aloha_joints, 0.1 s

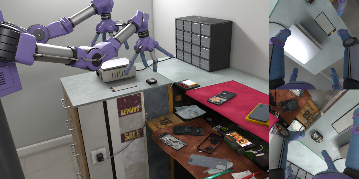R joints 62 -1 47 40 -128 -17, 806 -264 309, 13 -7 -99, 46 89 0, 89, tips 0 -55 179, 146 0 158, 0 54 179, -145 0 159. L joints 74 -23 36 51 -145 140, 737 -24 401, 0 0 -100, -46 -89 0, 195, tips 0 110 179, 110 0 179, 0 -110 179, -110 0 179. Camera -312 -1101 763, 70 60 -39, 63 -77 -8
[1.294, -0.406, 0.628, 0.886, -2.524, 2.445, 1.00, 0.000, 0.110, 0.179, 0.110, 0.000, 0.179, 0.000, -0.110, 0.179, -0.110, 0.000, 0.179, 1.083, -0.021, 0.829, 0.706, -2.227, -0.302, 0.46, 0.000, -0.055, 0.179, 0.146, 0.000, 0.158, 0.000, 0.054, 0.179, -0.145, 0.000, 0.159]

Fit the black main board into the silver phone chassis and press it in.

[1.294, -0.406, 0.627, 0.887, -2.524, 2.445, 1.00, 0.000, 0.110, 0.179, 0.110, 0.000, 0.179, 0.000, -0.110, 0.179, -0.110, 0.000, 0.179, 1.104, -0.024, 0.775, 0.684, -2.186, -0.321, 0.46, 0.000, -0.055, 0.178, 0.146, 0.000, 0.157, 0.000, 0.054, 0.179, -0.147, 0.000, 0.157]
